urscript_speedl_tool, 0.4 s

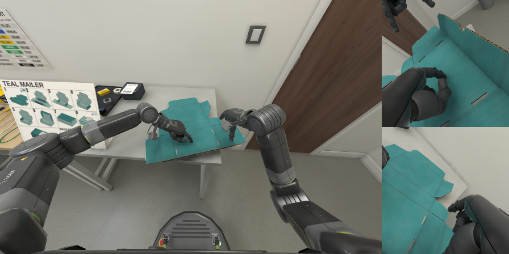R 156 424 374, -4 99 15, -25 -16 96, 71, tips 15 -12 123, 15 106 124, 6 43 74, -10 40 66, -21 39 60. L -60 524 374, 2 100 0, -99 2 -16, 0, tips 33 -78 95, 29 -110 121, 6 -40 64, -10 -38 59, -22 -37 55. Base. Camera 1383, 0 75 67, 100 0 0

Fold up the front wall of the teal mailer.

speedl(in_tool([-0.146, 0.067, 0.033, 0.41, 0.00, 0.03]), a=5) # right
rq_move(66) # right
set_thumb([0.000, 0.000, 0.000]) # right
set_index([0.000, 0.000, 0.000]) # right
set_middle([0.000, 0.000, 0.000]) # right
set_ring([0.000, 0.000, 0.000]) # right
set_little([0.000, 0.000, 0.000]) # right
speedl(in_tool([-0.001, 0.000, 0.000, 0.00, 0.00, 0.00]), a=5) # left
rq_move(255) # left
set_thumb([0.000, 0.000, 0.000]) # left
set_index([0.000, 0.000, 0.000]) # left
set_middle([0.000, 0.000, 0.000]) # left
set_ring([0.000, 0.000, 0.000]) # left
set_little([0.000, 0.000, 0.000]) # left
set_base([0.000, 0.000, 0.000])
